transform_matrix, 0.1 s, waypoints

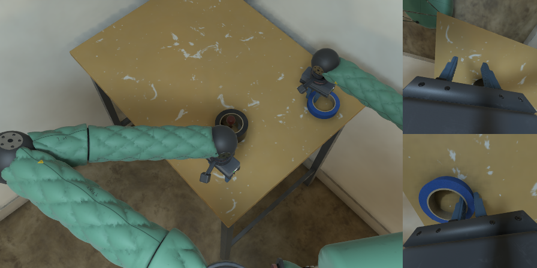R 831 -42 14, 0 0 -100, 56 83 0, 19. L 477 274 121, 0 0 -100, 65 76 0, 54. Camera -6 259 1320, 45 6 -89, 7 -100 -3
right matrix: -0.826 0.564 -0.001 0.831 0.564 0.826 -0.004 -0.042 -0.001 -0.004 -1.000 0.014; gripper: 0.019
left matrix: -0.760 0.650 0.001 0.477 0.650 0.760 -0.002 0.274 -0.002 0.000 -1.000 0.121; gripper: 0.054

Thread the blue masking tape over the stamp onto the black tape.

right matrix: -0.826 0.564 0.000 0.831 0.564 0.826 -0.001 -0.043 -0.001 -0.001 -1.000 0.014; gripper: 0.000
left matrix: -0.756 0.654 -0.001 0.477 0.654 0.756 0.001 0.273 0.001 0.000 -1.000 0.121
